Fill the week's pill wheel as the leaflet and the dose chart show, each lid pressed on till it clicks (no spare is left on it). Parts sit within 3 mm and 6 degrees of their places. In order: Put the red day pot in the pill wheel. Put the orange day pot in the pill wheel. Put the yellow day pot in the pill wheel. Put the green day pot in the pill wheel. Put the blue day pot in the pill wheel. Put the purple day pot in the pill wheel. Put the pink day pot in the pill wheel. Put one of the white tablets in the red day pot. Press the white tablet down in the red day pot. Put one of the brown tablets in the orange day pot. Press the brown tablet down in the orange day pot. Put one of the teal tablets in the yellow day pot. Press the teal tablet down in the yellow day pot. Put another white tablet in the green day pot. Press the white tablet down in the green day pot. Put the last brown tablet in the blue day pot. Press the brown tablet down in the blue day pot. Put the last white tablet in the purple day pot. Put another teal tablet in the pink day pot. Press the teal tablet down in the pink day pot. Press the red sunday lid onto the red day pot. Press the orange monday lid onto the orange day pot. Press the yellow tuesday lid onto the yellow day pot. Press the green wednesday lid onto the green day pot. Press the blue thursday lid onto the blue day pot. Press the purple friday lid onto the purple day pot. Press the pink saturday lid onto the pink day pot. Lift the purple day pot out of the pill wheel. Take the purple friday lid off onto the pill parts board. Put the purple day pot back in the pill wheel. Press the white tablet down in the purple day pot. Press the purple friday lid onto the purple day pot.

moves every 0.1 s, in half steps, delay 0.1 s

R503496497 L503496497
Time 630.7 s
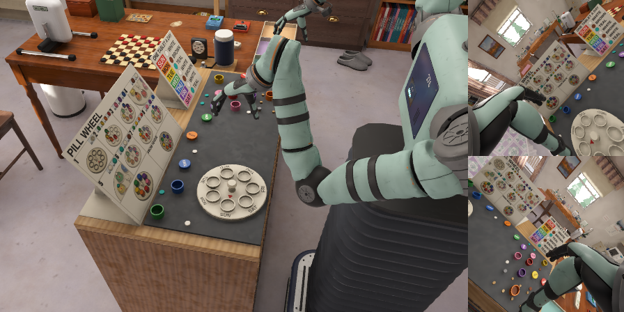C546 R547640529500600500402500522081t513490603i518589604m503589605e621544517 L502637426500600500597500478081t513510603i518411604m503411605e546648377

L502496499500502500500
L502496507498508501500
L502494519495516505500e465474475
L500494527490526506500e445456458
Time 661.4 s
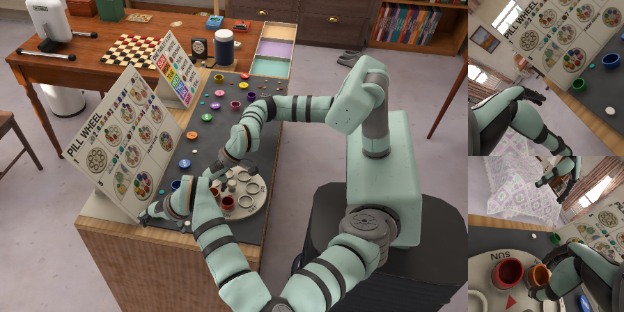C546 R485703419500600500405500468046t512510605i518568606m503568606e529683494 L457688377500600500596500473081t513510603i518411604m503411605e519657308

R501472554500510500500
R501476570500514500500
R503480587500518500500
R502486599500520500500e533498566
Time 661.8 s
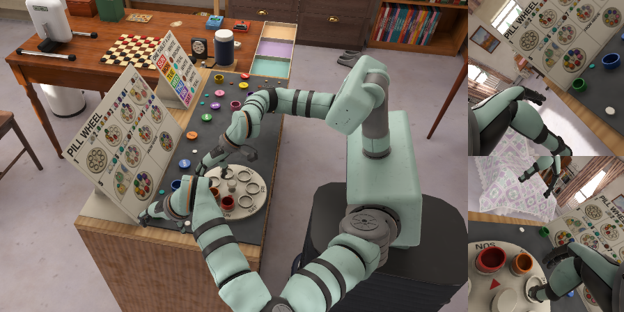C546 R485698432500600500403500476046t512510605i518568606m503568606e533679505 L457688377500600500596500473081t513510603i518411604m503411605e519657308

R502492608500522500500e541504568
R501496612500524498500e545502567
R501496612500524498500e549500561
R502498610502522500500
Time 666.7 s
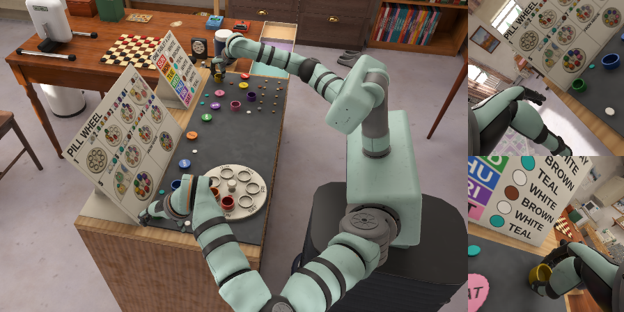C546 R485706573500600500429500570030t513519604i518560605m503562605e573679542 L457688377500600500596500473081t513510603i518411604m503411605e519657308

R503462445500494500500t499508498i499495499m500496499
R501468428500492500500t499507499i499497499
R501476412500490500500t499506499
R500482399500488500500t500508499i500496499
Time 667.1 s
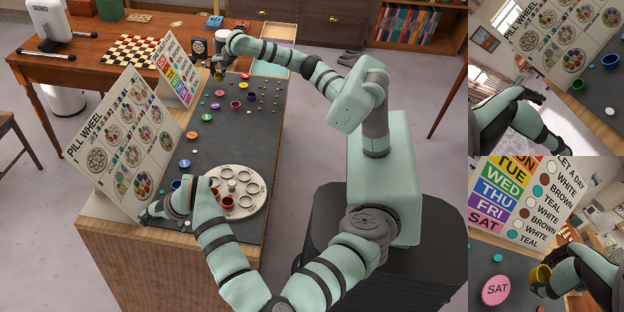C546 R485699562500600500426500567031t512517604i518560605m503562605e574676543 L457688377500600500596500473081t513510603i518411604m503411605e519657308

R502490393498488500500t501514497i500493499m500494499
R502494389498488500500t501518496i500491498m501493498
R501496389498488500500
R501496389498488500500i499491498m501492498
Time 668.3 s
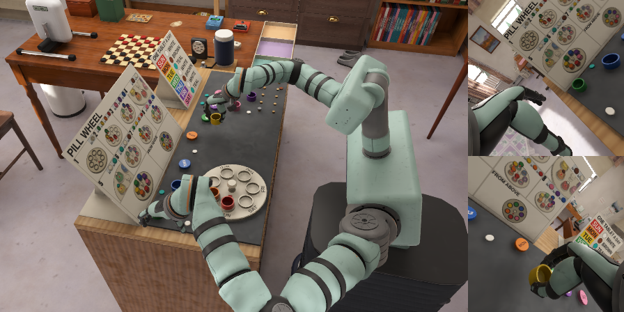C546 R485697491500600500410500544031t512518604i518560605m503561605e555675533 L457688377500600500596500473081t513510603i518411604m503411605e519657308

R502496393498488501500i499495499
R502496391498488501500t500511498m500495499
R502496391500488500500
R502496393500488500500i500495499e447500431
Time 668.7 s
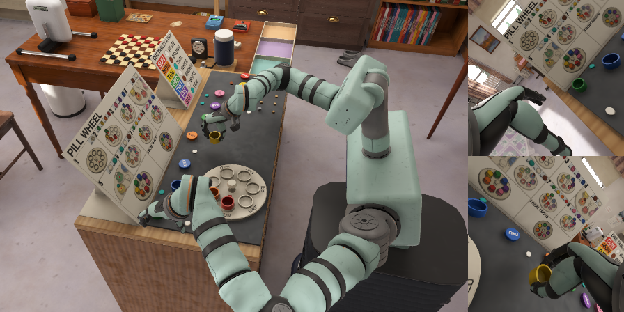C546 R485697467500600500407500536031t513517605i518560605m503561605e543673521 L457688377500600500596500473081t513510603i518411604m503411605e519657308

R503500396498488500500
R503504402498488500500t500510498
R502508416498488501500
R503510431498490501500
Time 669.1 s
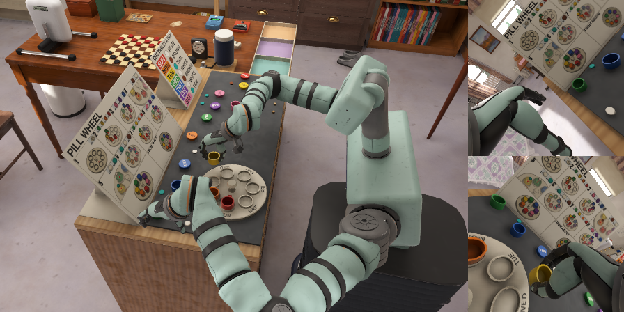C546 R485698444501600501404500528031t512517605i518560605m503561606e532671506 L457688377500600500596500473081t513510603i518411604m503411605e519657308

R502510449e482520456
R502510466500496502500
R505506481t500509499i500496499m501495499
R504502493t500507499i500497499
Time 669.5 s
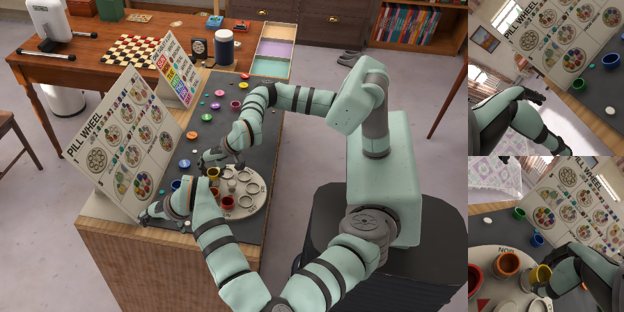C546 R484701432500600500403500523031t512517604i518560605m503561606e528673496 L457688377500600500596500473081t513510603i518411604m503411605e519657308

hold
Rm500496499
Rt500509499
Rt500510498i499496499
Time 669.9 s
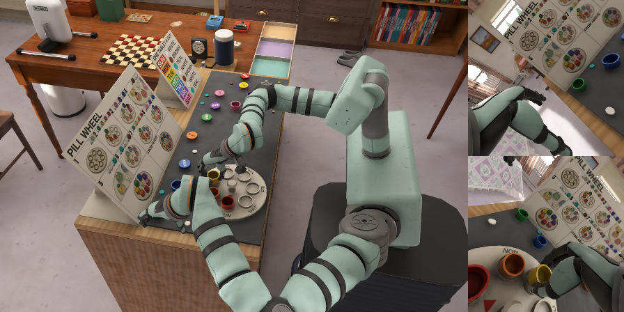C546 R485702431500600500402500522031t512517605i518560605m504561606e528674496 L457688377500600500596500473081t513510603i518411604m503411605e519657308

Rm500495498
hold
R503496505
R505496505t500511498i500494499
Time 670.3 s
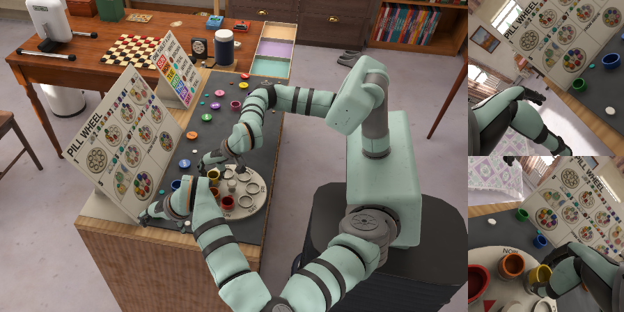C546 R485702431500600500402500522031t512517605i517560605m503561605e528674496 L457688377500600500596500473081t513510603i518411604m503411605e519657308

Rt500513497m501494498
Ri500493499m501494499
hold
hold
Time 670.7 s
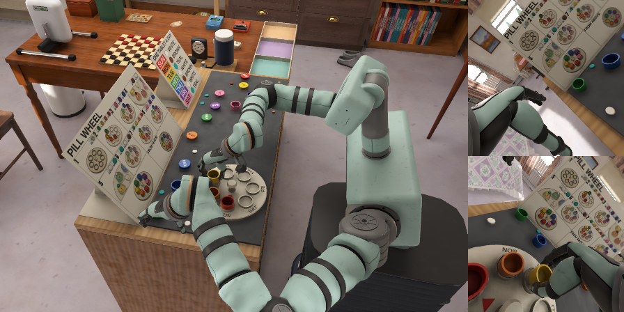C546 R485702431500600500402500522031t512518604i518560605m503561605e528674496 L457688377500600500596500473081t513510603i518411604m503411605e519657308

R502504500500492500500t501512498i500494499
R502512500500482500500t501511498
R503510503500472500500t501510498i499495499
R503506503500464500500m500494498
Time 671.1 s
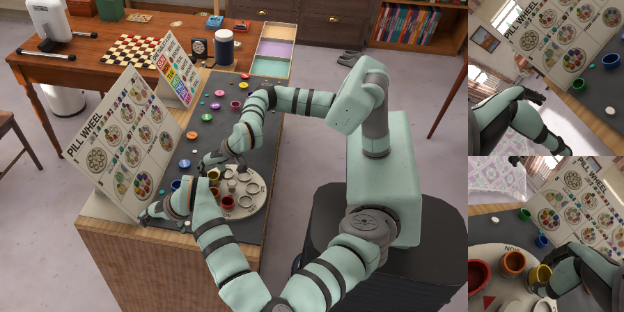C546 R485703431500600500401500516031t512518604i518560605m504562606e529677497 L457688377500600500596500473081t513510603i518411604m503411605e519657308

R504502501500462500500t500509498i499496499
R506500501500462500500t500507499i500497500m500496499
R505502503500466500500t500503500i500499500m500499500
R503504503500470500500t500499500i500501500m500501500
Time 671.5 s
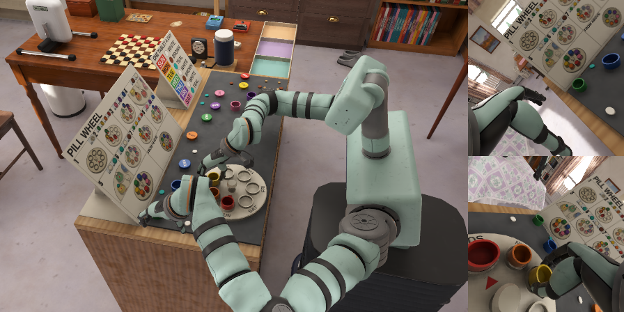C546 R485705431500600500401500487031t512517604i517560605m503561605e531685501 L457688377500600500596500473081t513510603i518411604m503411605e519657308

R504504501500482500500i500501500m500501500
R504504501t500498500i500502500m500502500
Rt500497500i500503500m500502500
Rt500494500i500506500m501505500
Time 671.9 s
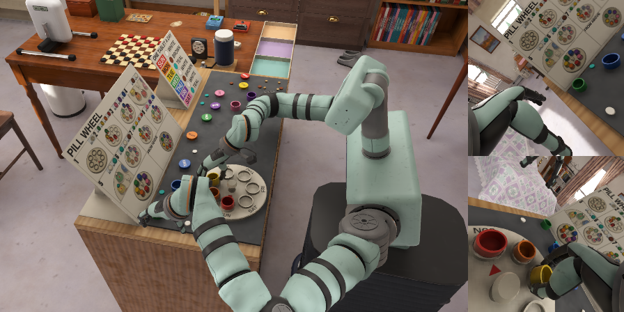C546 R485706431500600500404500474034t512516604i518562605m503564606e533688503 L457688377500600500596500473081t513510603i518411604m503411605e519657308

hold
Rm500503500
Rt501499500
Ri500501500
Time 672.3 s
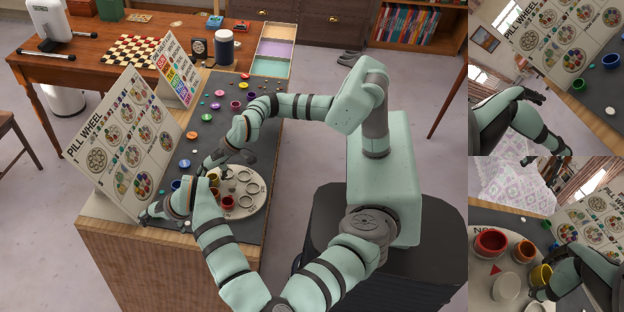C546 R485706431500600500404500474045t513511605i518568605m503568605e533688503 L457688377500600500596500473081t513510603i518411604m503411605e519657308

Rm500500499
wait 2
R501494504492500490500e502510499
R498492508484500482500
R498494510482500479500
R498494508484500480500
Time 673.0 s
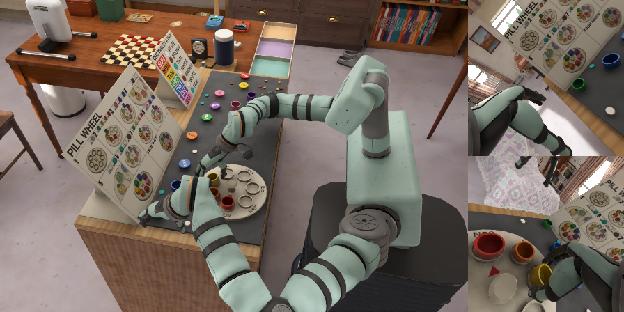C546 R485705432509599493404507473045t513511605i518568605m504568605e533689503 L457688377500600500596500473081t513510603i518411604m503411605e519657308

R499494504489500487500
R501496502
hold
Rt500503500i500497500m500498500
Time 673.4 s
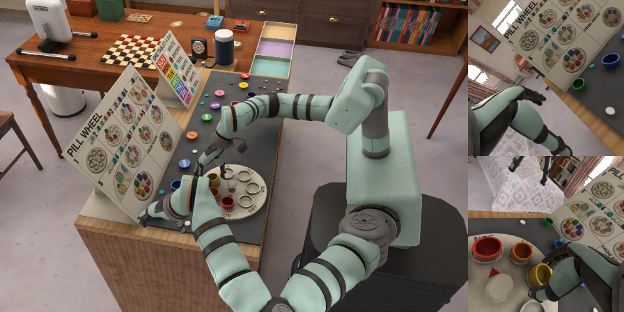C546 R485705433517598487405513473045t513511605i518568605m504568605e534689504 L457688377500600500596500473081t513510603i518411604m503411605e519657308

Rt500505500i500495500m500495500
Rt500505500i500495500
Rt500505500i500495500m500496500
Rt500504500i500496500m500496500
Rm500499500
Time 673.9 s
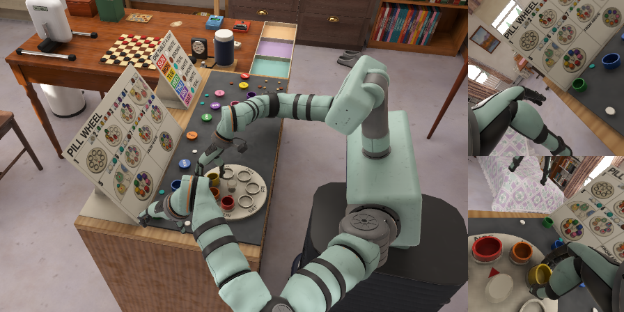C546 R485705433517598487405513473036t513515605i518563605m504564605e534689504 L457688377500600500596500473081t513510603i518411604m503411605e519657308

Rt501518496i500488497m500495499
Rt503532488i499479493m500490497
R504496501502502500500t504535485i499477491m500488496
R504490501505514503500t503532487i499477492m500487496
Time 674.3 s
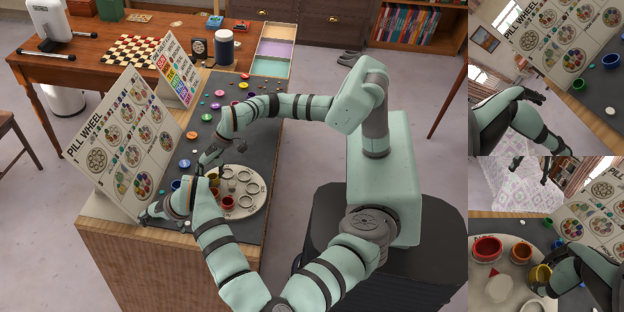C546 R485705433517598487405513473030t513519604i518560605m503563605e534689504 L457688377500600500596500473081t513510603i518411604m503411605e519657308

R502486499508526508500t502527490i499479494
R502486499510530509500t502523492i500482495m501489497
R504490499510532509500t501518495i500486497m501492498
R504492501510532509500t501513497i500490498m501495499
